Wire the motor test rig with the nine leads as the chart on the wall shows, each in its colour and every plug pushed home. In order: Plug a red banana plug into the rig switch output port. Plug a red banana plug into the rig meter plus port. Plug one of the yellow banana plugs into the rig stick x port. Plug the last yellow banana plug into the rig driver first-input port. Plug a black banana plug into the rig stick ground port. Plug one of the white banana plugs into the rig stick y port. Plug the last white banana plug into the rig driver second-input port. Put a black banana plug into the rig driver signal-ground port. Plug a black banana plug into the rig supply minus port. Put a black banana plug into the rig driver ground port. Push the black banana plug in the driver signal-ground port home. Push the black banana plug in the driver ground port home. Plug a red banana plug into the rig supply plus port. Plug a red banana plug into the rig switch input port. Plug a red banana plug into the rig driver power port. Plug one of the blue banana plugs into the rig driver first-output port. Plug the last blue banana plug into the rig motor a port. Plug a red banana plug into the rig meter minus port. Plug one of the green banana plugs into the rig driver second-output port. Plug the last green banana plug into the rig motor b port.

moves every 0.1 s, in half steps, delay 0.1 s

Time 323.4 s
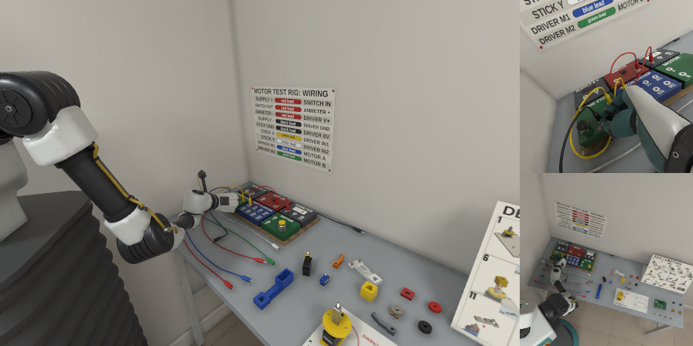C524 R459634484495558581600502505000t515539623i517554625m506544569r490540560l478540555e427589367

R500494503494500499500i498512501m500500502r500500503
R499488508480500498500i499506500m500500502r500500503l500500502
R498480514471500495500r500500504
R495478517465500495500
R494484512471500495500i500501500l501499502
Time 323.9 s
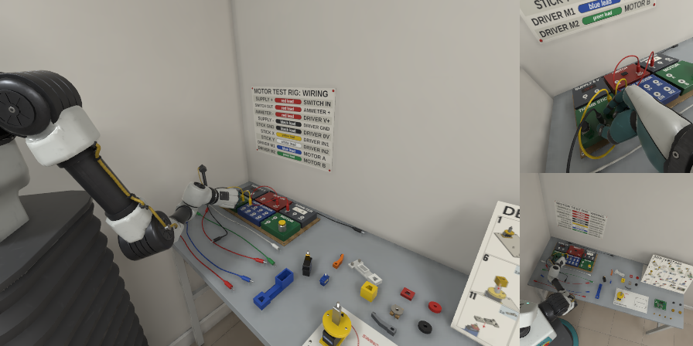C524 R459632485496568573600501504013t515528624i515566625m507544574r490540565l478540558e426589370

R495490507
Rl500499501
Ri500499500l500499500
R500496500500500500500
R500496500
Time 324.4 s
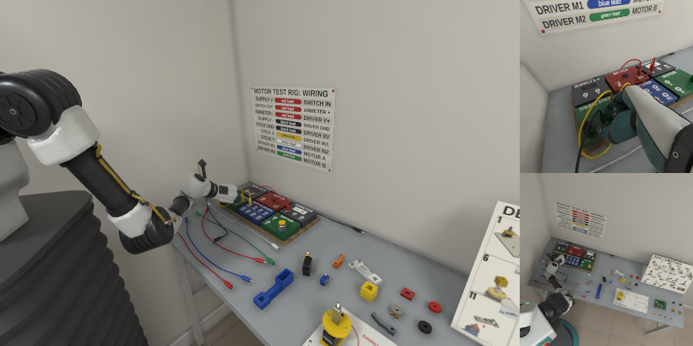C524 R459631486497575566600500504013t515527624i515566625m507544574r490540566l479539560e425588374

hold
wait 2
Rt500504500i500495500
R497496497
Rt500504500i500495500
Rt500504500i501495500
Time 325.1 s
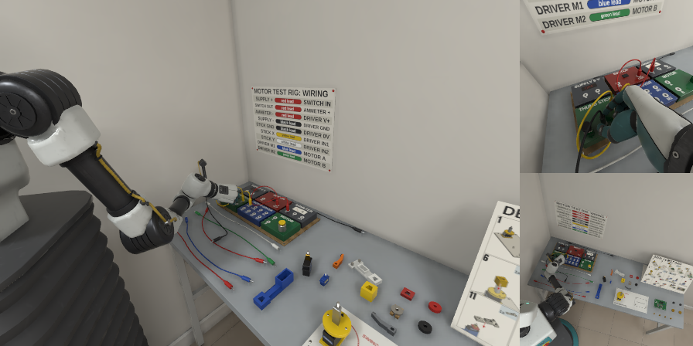C524 R459631486497575566600500504008t515530624i515563625m507544574r490540566l479539560e425588374

Ri501495500
Rt500503500i501495500
Rt500504500i500495500
Rt501510497i501489496m500500499r500500499l500501499
R499498498t502519494i503480492m500500497r500500497l501500497
